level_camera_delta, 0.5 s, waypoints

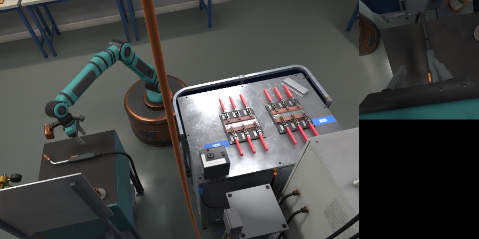R -637 1159 856, 26 96 -10, 20 -15 -97, 69. Base. Camera 1340, -7 77 63, 100 9 0

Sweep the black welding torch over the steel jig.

R480520435519498491500 B500500500
